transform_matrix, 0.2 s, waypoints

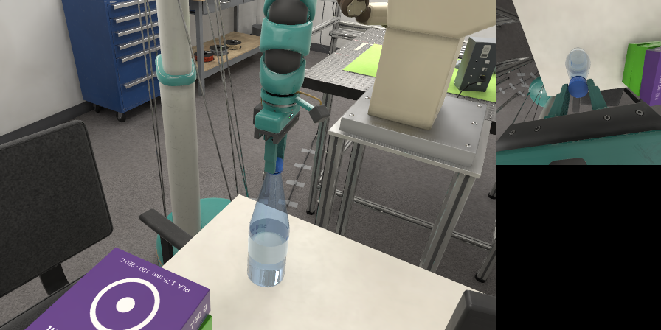R 17 -798 326, -1 -1 -100, -64 -77 1, 33. Camera -199 -1419 746, 21 81 -55, 97 -23 3
matrix: 0.771 -0.637 -0.006 0.017 -0.637 -0.771 -0.006 -0.798 -0.001 0.008 -1.000 0.326; gripper: 0.033

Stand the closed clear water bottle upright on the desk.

matrix: 0.730 -0.684 0.002 0.019 -0.684 -0.730 0.001 -0.796 0.001 -0.002 -1.000 0.316; gripper: 0.023
